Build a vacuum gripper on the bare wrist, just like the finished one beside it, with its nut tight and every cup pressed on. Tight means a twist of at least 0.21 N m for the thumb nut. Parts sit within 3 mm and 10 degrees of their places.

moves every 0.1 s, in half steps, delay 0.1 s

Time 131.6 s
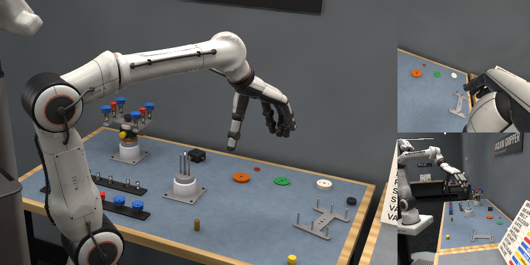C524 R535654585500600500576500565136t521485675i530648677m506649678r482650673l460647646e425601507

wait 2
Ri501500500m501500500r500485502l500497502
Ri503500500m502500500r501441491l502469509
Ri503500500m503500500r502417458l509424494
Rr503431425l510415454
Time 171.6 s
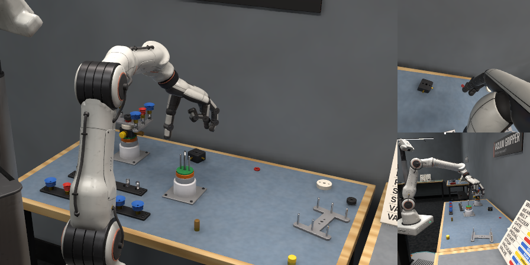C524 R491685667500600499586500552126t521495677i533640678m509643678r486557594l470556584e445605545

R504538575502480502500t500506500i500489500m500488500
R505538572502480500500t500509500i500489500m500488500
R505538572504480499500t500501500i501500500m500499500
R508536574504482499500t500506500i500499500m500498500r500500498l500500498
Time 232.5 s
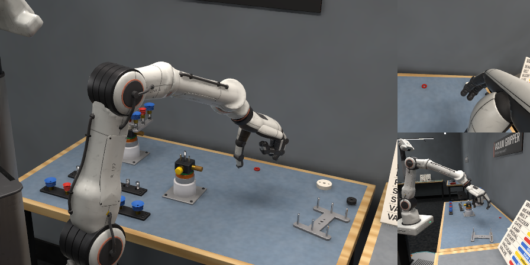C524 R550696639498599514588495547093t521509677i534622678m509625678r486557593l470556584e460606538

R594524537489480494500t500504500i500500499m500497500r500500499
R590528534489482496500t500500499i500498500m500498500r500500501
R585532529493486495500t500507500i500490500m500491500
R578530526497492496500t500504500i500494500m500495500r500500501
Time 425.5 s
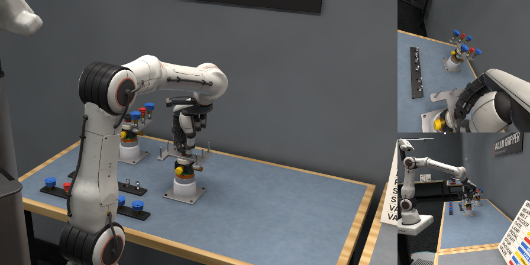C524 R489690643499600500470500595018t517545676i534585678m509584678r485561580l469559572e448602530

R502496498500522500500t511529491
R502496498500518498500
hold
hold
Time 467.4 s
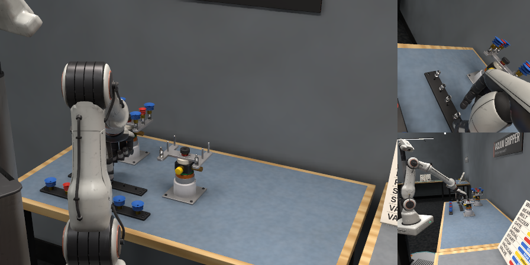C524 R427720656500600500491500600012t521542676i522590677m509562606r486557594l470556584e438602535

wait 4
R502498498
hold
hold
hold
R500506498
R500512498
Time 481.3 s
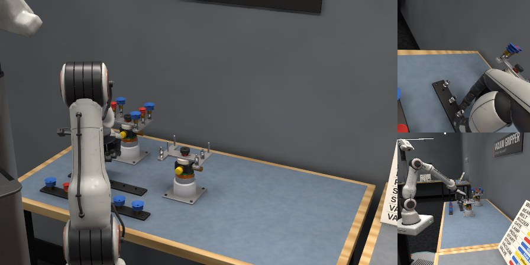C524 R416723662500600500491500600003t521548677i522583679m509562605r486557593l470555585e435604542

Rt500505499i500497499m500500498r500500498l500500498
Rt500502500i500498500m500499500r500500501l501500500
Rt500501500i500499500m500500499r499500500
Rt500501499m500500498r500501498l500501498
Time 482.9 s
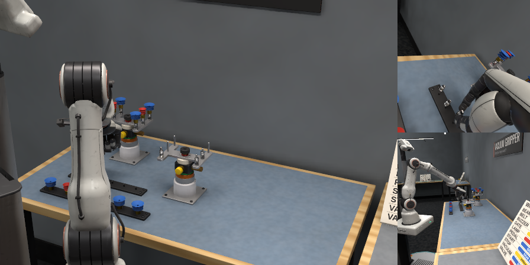C524 R418711661500600500491500600000t521551676i523582678m509562599r486558587l470556579e436602536

R547410491
R551406488
R551404488
R553404490
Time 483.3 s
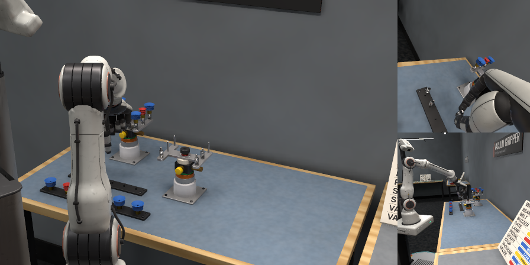C524 R428691659499600501491499600000t521551676i523582678m509562599r486558587l470556579e438601526

R558412493
R572430491
R586448484
R600468481
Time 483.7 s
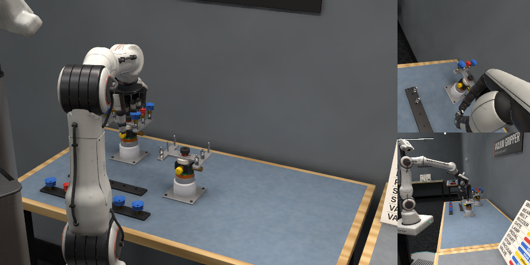C524 R444676657499600501491499600000t521551676i523582678m509562599r486558587l470556579e439600522

R605486484500500500500t501503499
R609498484
R612502481502500498500
R612502479
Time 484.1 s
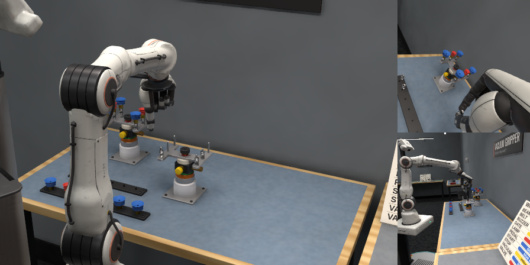C524 R467674653499600502490498600000t521551676i523582678m509562599r486558587l470556579e441600523

R608502478
R604500480500500500500
R607496482
R608494482502502500500
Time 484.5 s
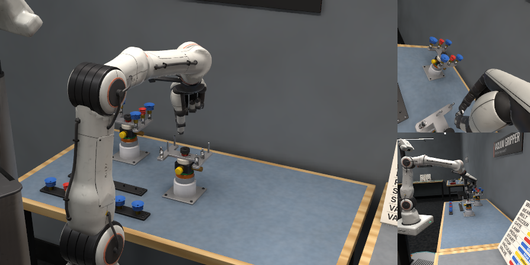C524 R490674650499600502490497599000t521551676i523582678m509562599r486558587l470556579e446601528

R603496483
R571510487
R535522493
R511524496
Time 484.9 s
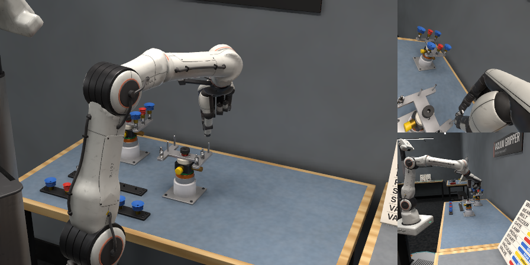C524 R506676647498600503491497599000t521551676i523582678m509562599r486558587l470556579e451602531

R503516495
R499508496
hold
hold
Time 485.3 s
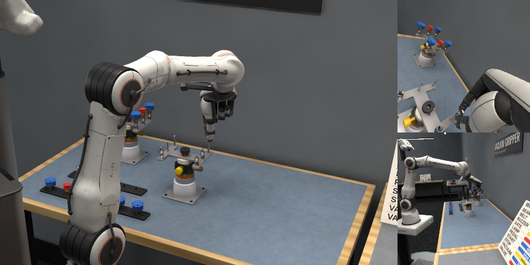C524 R507679647499600503491497600000t521551676i523582678m509562599r486558587l470556579e452603532

hold
R502502500
R502504502
R502506502
R500504500
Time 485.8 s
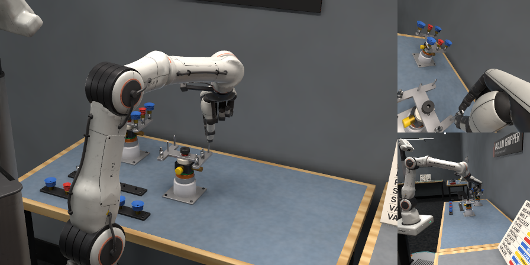C524 R507680648499600503491497600000t521551676i523582678m509562599r486558587l470556579e453603533

R500502498
hold
hold
R502500498t502502500
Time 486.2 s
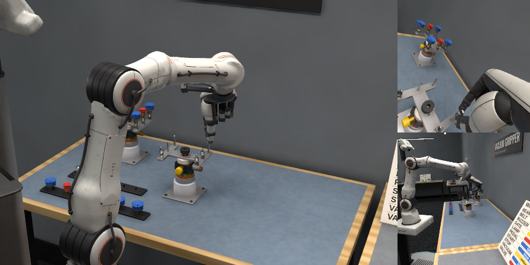C524 R507681648499600503491497600000t521551676i523582678m509562599r486558587l470556579e453603533

R502502498
R502506498
R499510496
R499510496t499502499i500499500
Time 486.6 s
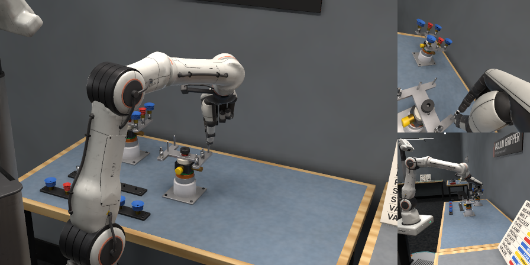C524 R508682648499600503491497600000t523552676i523580677m509562599r486558587l470556579e453603533

R499508496
R499508496
R497506496
Rt501501500
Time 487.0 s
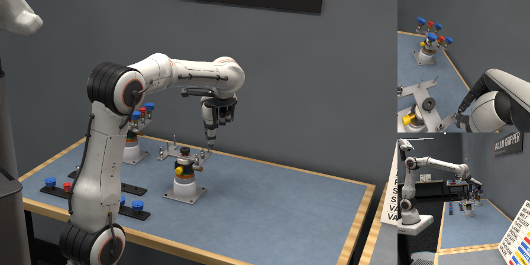C524 R508684647499600503491497600000t521553676i523581678m509562599r486558587l470556579e453603533

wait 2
Rt501501500i500499500
Rt500501500i500500501
Rt500499500i500501500
Rt500498500i500501500
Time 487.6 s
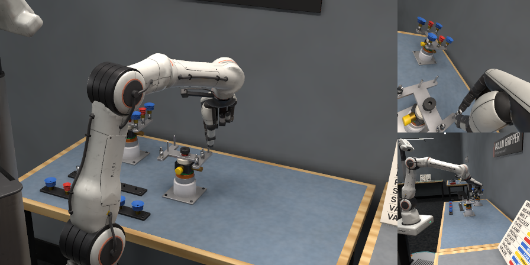C524 R508684647499600503491497600000t521552676i522582679m509562599r486558587l470556579e453603533

Rt500497500i500502499
Rt500497500i499503500
Rt500493500i499507500m500500503r500499503l500500502
Rt500493500r500499504l500499504
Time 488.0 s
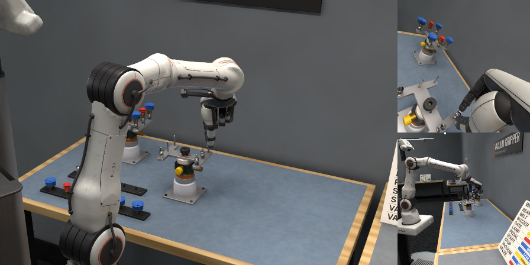C524 R507684647499600503491497600003t521549676i522585678m509562599r486558587l470556579e453603533

Rm500499504r500499505l500499504
Ri500502500m500500503l500500503
Rm500500503r500500502
Rt501499501l500500501
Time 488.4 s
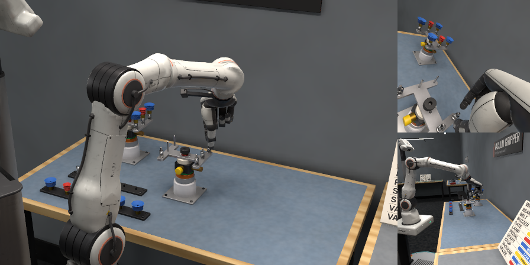C524 R508684647499600503491497600012t520543676i522591678m509562604r486557593l470556584e453603533

Rr500500501
hold
Rm500500501
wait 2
R502488498
R502476498
R499466496
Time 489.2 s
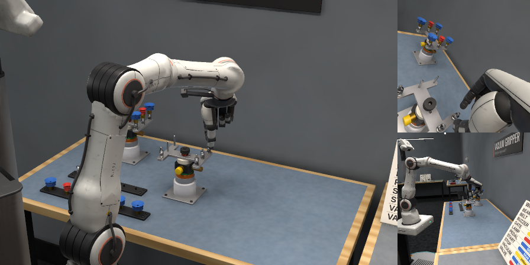C524 R508684647499600503491497600013t521542677i522591678m509562606r486557594l470555584e453603533

R489462498
R459468508500504500500
R426480516500510500500
R404492518498514498500
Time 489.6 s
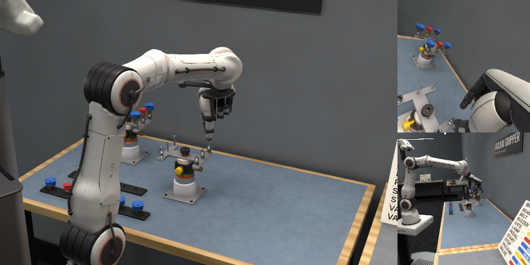C524 R502676649499600503493497600013t521542677i522591678m509562606r486557594l470555584e449602530

R395498518498514498500
R392502518500514500500
R392502518500514500500
R390500519500512500500
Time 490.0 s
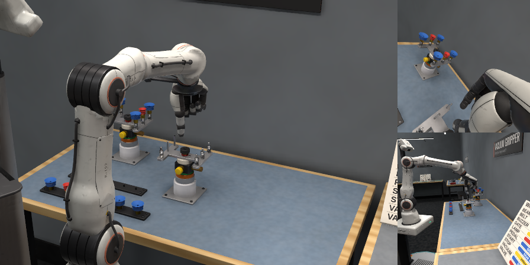C524 R479676653500600502505498600013t521542677i522591678m509562606r486557594l470555584e442600524

R392498518500512502500
R393498516500514502500
R397500515500514502500
R399500517500514502500
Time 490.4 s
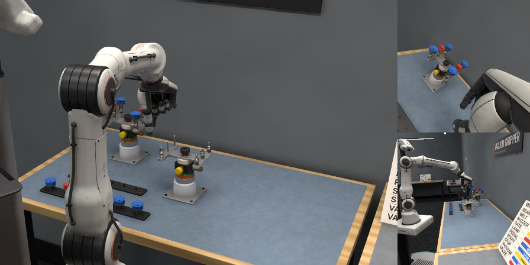C524 R456677658501600501515499599013t521542677i522591678m509562606r486557594l470555584e439600522

R399500517498514502500
R397508517498514500500
R399522517500514500500
R409540515500508502500
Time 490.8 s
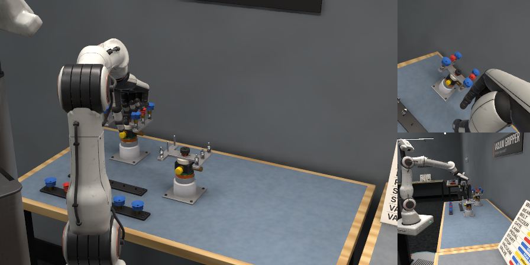C524 R433678662501600500526500597013t521542677i522591678m509562606r486557594l470555584e437601527

R425558512500504502500
R437572512
R445578512
R451582511
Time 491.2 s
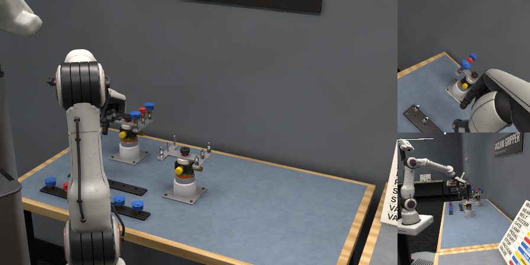C524 R417692666501600500529500596013t521542677i522591678m509562606r486557594l470555584e433602536

R457584510
R468574504
R481562497
R493554495
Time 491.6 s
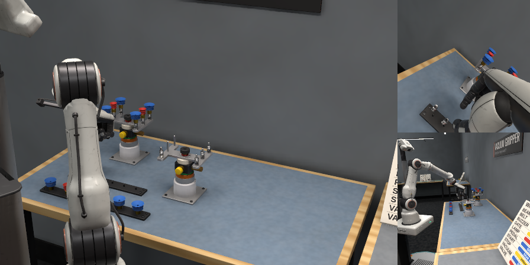C524 R408709668501600500529500596013t521542677i522591678m509562606r486557594l470555584e430605543

R500548498
R502538498
R502526498
R501514496
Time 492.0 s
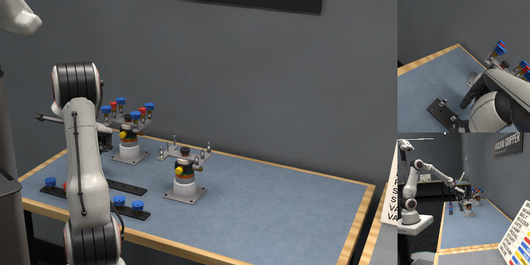C524 R408718667500600500529500596013t521542677i522591678m509562606r486557594l470555584e429606546

hold
hold
hold
R500504498
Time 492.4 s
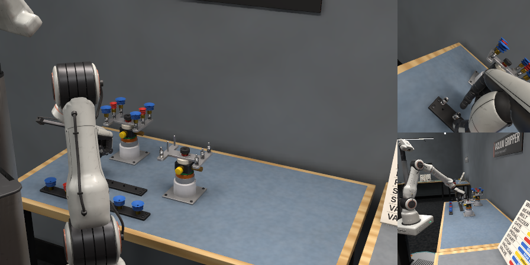C524 R408720667500600500529500596013t521542677i522591678m509562606r486557594l470555584e429606546

R500510498
R499512496
R501508496
R501504496
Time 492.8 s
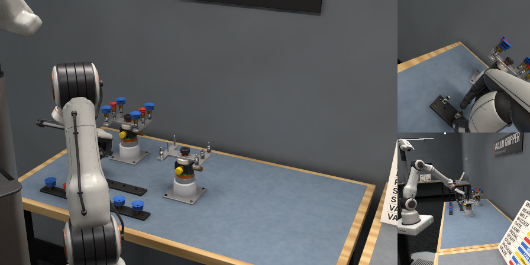C524 R408723667500600500529500596013t521542677i522591678m509562606r486557594l470555584e429607547

hold
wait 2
Rt500507500i500494500
hold
Rt500507500i501494500
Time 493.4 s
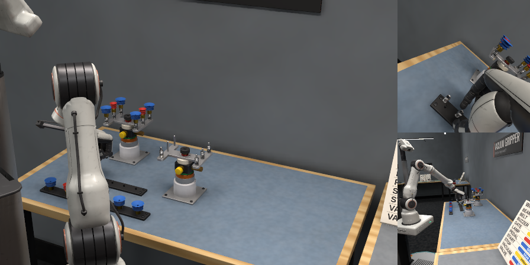C524 R408723666500600500529500596008t521545677i522588678m509562606r486557594l470555584e429607547

Rt500503499i500497499
Rt500504499i501496499m500500497r500500498l500500498
Rt500501500i500499500m499500500r500501500l501500500
Rt500503499i500498499m500500498r500500498l500500499
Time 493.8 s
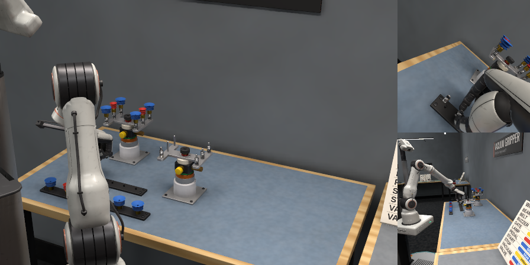C524 R408723666500600500529500596001t522550676i522583678m509562605r486557593l470555584e429607547

Rm500500497r500501497l500501498
Rm500500496r500500496l500501497
Ri500498500m500500496r500501497l500501497
Rr500500498
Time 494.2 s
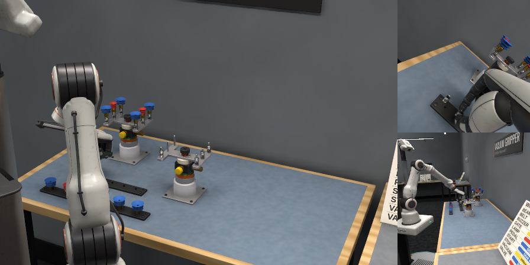C524 R408723666500600500529500596000t522552676i523582677m509562602r486558590l470556581e429607547

Rm500500498
Rr500500499l500500499
hold
hold
R500492498
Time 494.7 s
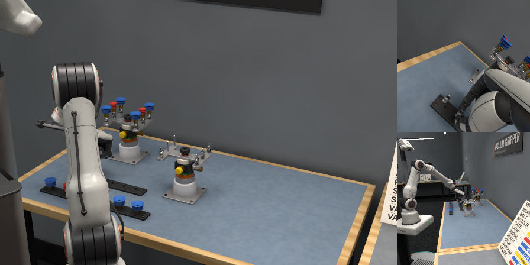C524 R408723666500600500529500596000t522551676i523582678m509562599r486558588l470557579e429607547

R500484498
R502472498
R504464499
R508456499
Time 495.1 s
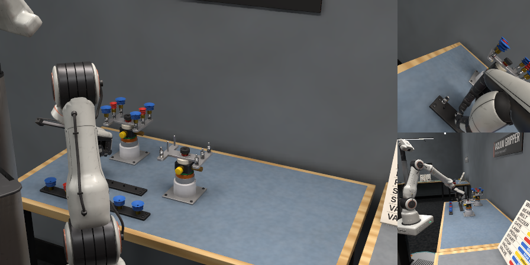C524 R408719666500600500529500596000t522551676i523582678m509562599r486558588l470557579e429606545

R513448495
R522428490
R532412486
R538406487
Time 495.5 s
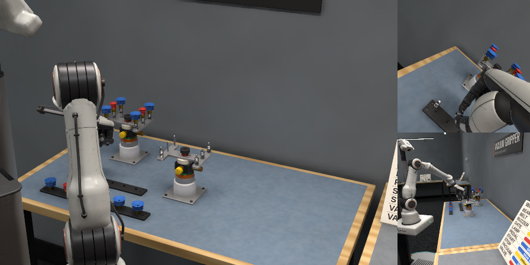C524 R411705665500600501529499596000t522551676i523582678m509562599r486558588l470557579e432603537

R541408490
R543408490
R546408487498498500500
R560418485498494500500
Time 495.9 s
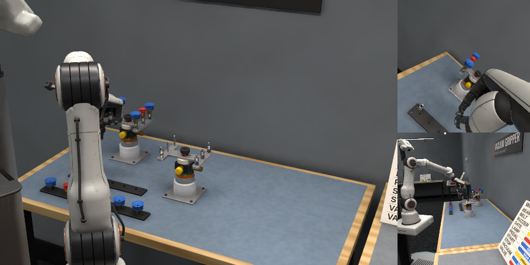C524 R419688663500600501529499596000t522551676i523582678m509562599r486558588l470557579e435601530

R572434482500490500500
R585458478502486500500
R593480476502480500500
R599494475502478500500
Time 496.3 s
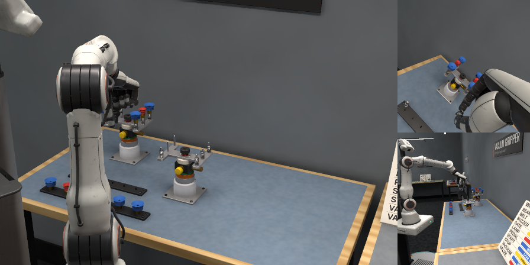C524 R436673659499600501520499598000t522551676i523582678m509562599r486558588l470557579e438600521

R603500473504480497500
R601502473504480497500
R601502473502480500500
R599504473502478500500
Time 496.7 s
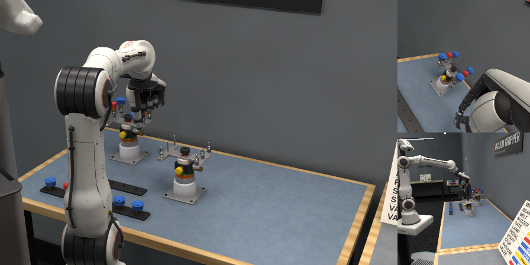C524 R458674654500600504503496600000t522551676i523582678m509562599r486558588l470557579e439600518

R591508473502480498500
R563516480502488498500
R531524490500494500500
R511524494
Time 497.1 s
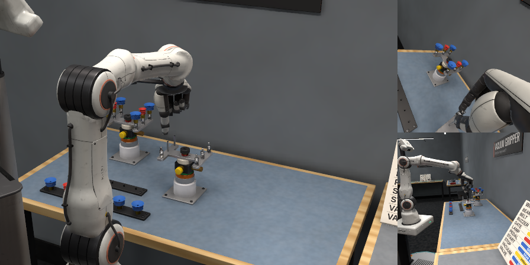C524 R474676649499600505492495599000t521551676i523582678m509562599r486558588l470557579e441600520

R501516496500500498500
R499506496
hold
hold
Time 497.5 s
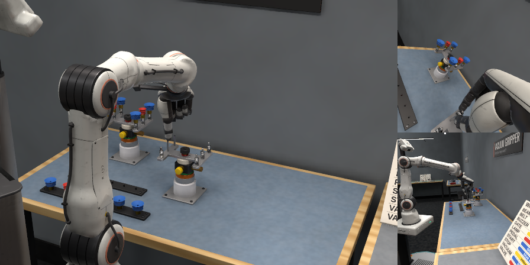C524 R475680649499600505491495599000t521551676i523582678m509562599r486558588l470557579e441600521

R502502498
R504506499
hold
hold
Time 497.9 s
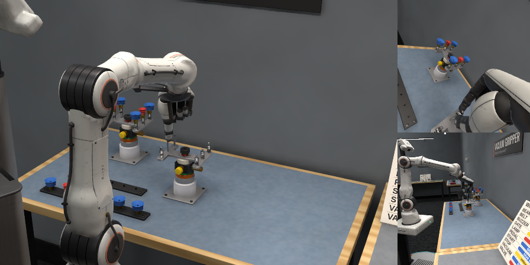C524 R475681649500600505491495599000t521551676i523582678m509562599r486558588l470557579e441600521

hold
R502500498
R502504498
R502506498
R502508498
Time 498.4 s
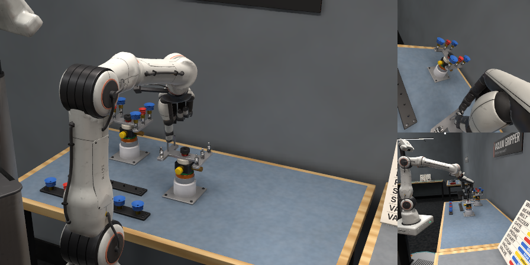C524 R476682649500600505491495599000t522552676i523582678m509562599r486558588l470557579e441600521

R502510498m500500499
R500510498
R499506496
R499504496
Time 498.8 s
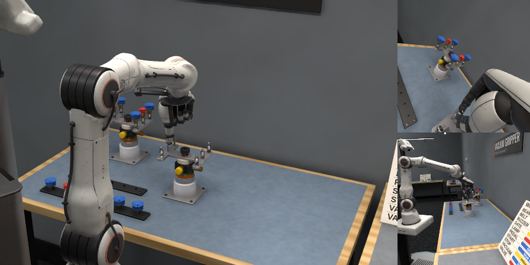C524 R476684649500600505491495599000t522552676i523581678m509562598r486558588l470557579e442600522

hold
hold
hold
hold
